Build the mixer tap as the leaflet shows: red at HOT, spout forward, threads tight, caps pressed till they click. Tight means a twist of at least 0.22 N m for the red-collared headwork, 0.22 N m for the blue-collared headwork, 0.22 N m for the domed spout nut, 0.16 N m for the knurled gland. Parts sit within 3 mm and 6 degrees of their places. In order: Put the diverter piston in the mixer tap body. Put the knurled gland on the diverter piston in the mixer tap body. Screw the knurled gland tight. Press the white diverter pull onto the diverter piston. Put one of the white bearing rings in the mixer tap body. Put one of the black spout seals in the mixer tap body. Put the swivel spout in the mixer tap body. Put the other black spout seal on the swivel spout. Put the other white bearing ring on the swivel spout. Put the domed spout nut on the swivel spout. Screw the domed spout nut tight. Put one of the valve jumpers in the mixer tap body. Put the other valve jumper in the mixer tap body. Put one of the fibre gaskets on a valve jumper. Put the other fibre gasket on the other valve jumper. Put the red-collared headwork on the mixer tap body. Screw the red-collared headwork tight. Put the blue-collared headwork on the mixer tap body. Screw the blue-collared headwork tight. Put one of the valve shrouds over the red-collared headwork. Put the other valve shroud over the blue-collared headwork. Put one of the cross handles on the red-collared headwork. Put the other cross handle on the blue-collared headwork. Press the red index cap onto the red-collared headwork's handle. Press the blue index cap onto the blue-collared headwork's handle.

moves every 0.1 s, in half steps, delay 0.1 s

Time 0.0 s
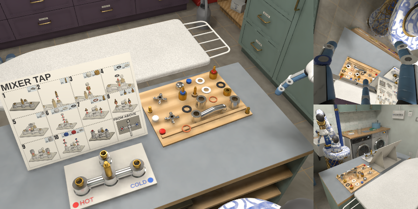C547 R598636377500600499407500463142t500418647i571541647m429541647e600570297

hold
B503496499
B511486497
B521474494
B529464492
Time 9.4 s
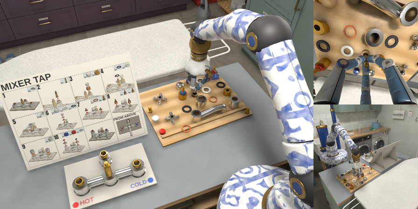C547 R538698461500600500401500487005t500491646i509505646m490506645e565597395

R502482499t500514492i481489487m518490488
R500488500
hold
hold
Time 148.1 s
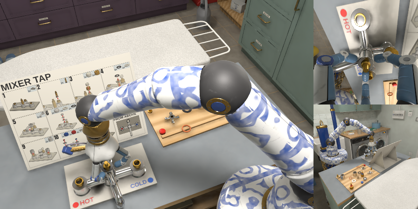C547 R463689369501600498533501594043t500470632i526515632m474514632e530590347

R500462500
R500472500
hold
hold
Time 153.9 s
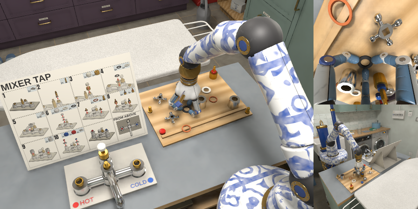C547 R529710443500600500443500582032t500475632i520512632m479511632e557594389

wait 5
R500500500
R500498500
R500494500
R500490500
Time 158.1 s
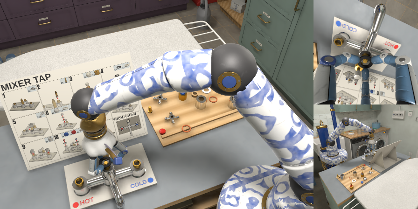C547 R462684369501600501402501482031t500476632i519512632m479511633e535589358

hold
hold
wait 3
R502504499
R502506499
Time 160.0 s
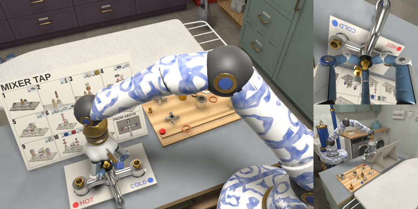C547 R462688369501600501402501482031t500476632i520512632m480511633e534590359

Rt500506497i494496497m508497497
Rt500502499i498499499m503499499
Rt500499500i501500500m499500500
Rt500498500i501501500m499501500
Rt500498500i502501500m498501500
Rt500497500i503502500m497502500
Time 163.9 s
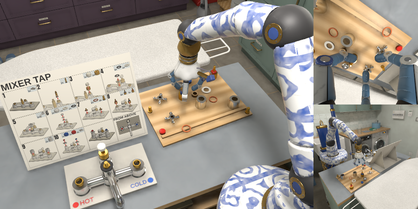C547 R529685443500600500407500463047t500469632i527516632m473516633e569584383

R573524583500494500500
R572528581500494500500
R566536573502494499500
R555542562503496500500
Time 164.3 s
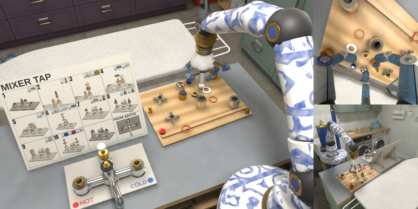C547 R544691460501600499409500459047t500469632i527516632m473516633e574592393

R537544540
R518538521
R506524508502500499500
hold
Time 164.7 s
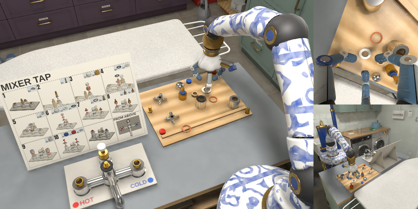C547 R551699467501600499409500458047t500469632i527516632m473516633e577600400

hold
hold
hold
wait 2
R500514500
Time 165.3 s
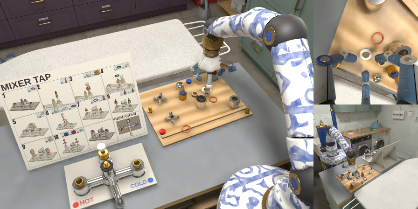C547 R551700468501600500409501458047t500469632i527516632m473516633e577600401

R500528500
R500536500
R500536497
R500532497
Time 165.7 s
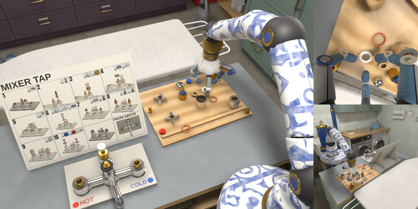C547 R551705468501600500409501458047t500469632i527516632m473516633e577602402

R500524500
hold
R500504500
hold
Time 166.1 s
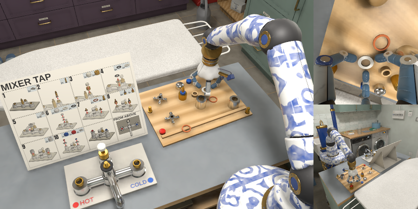C547 R551710468501600500409501458047t500469632i527516632m473516632e576605404

hold
Rt500501500i498499500m502498500
Rt500504500i496497500m504497500
hold
Rt500503500i496497500m504498500
Rt500505500i496498500m504498500
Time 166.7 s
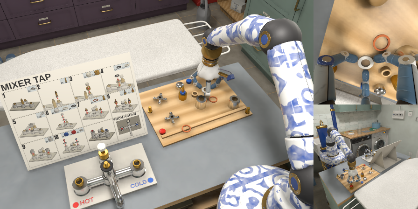C547 R551710468501600500409501458040t500472632i524514632m476514632e576605404

Ri496498500m504498500
Rt500504500i496498500m504498500
Rt500499500i498499499m502499499
Rt500501498i496497497m504497497
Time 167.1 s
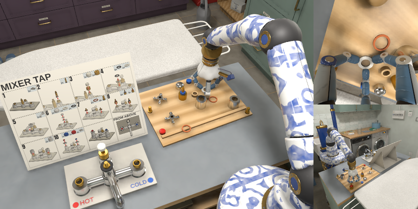C547 R551710468501600500409501458032t500476633i521512633m479512633e576605404

hold
Rt500504499i495497498m505497498
Ri496498499m504498499
Rt500504499i495498499m505498499
Rt500504498i495497497m505497497
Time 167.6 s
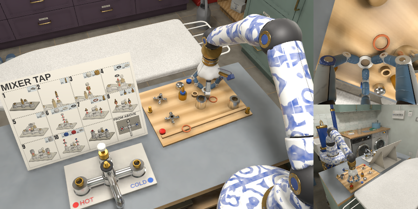C547 R551709468501600500409501458031t500476632i520511632m480511632e576605404

Rt500505498i494496497m506496497
R500502500
R500500500t500506497i492495496m508495496
R500498500
R500494500
R500488500
R500482500t500507497i491495495m509495495
R500478500
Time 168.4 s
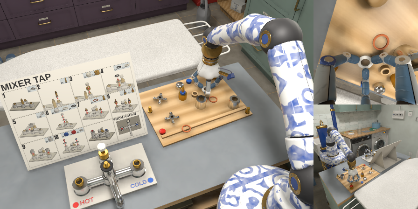C547 R551708468501600500409501458031t500476632i520511632m480511632e576604403

R500478500
R500480500
R500486500
R500492500
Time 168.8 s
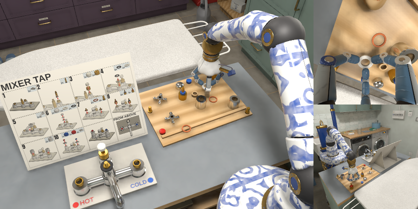C547 R551704468501600500409501458031t500476633i520511633m480511633e577602402

hold
hold
hold
R495482494
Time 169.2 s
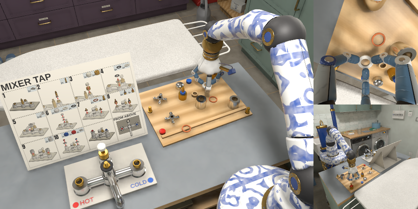C547 R551703468501600500409501458031t500476633i520511633m480511633e577601402

R485464483
R469452464
R453452445
R439458430500502500500
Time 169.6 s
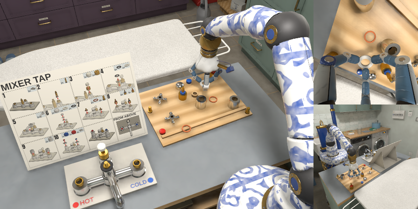C547 R546696462501600500409501458031t500476633i520511633m480511633e576597398

R433464422
R431470419497502500500
R427474417497502500500t500507496i492494495m508494495
R427478417498504501500
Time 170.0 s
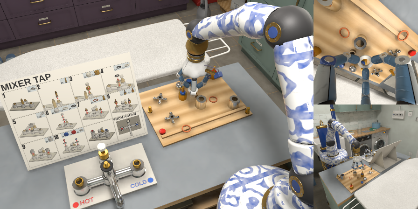C547 R532689447501600500409501459031t500476633i520511633m480511633e571588388

R427480417
R427482417
R427484417499502498500
R426484415
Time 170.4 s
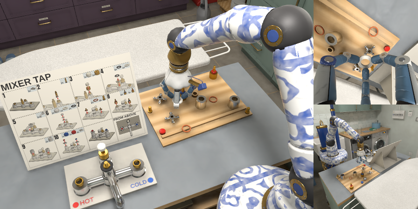C547 R516685429501600501408501461031t500476633i520511632m480511633e566582379

R427484417498502501500
R427488417498502501500
R427488417
R426488415500502500500
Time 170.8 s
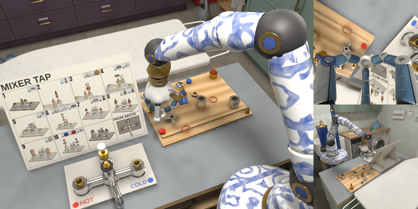C547 R501682412501600500407501463031t500476633i520511632m480511633e560580372

R427488417500504500500
R427490417
R427490417498502501500
R427492417498502501500
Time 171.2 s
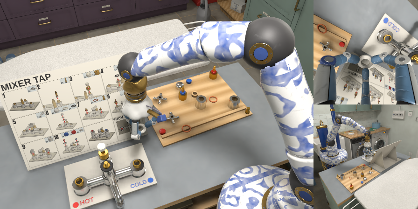C547 R485680395501600501407501464031t500476633i520511632m480511633e552581366

R427494417
R427498417498502501500
R431502422
R443508435500502500500
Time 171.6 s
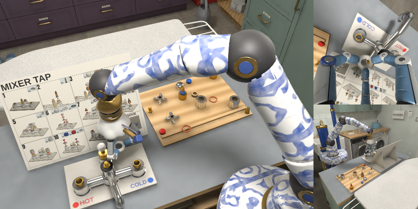C547 R470679377501600500406501466031t500476633i520511632m480511633e543584361

R460516452501502502500
R480526475
R494530492
R499520498
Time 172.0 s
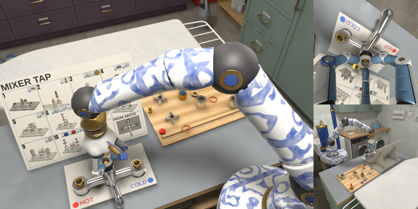C547 R462683369501600501406501467031t500476633i520511632m480511633e536588358

R500508500
hold
hold
hold
hold
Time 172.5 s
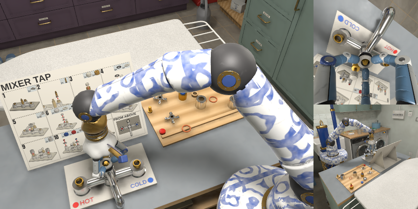C547 R462685369501600501406501467031t500476633i520511632m480511633e535589359

hold
R500502500
R502506499
R503508500
R503508500
R500506500
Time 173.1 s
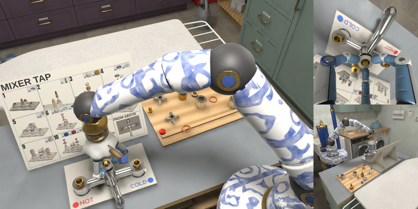C547 R463686369500600501406501467031t500476633i520511632m480511633e535589359

R498506501
R498504501
R500504500
R500504500
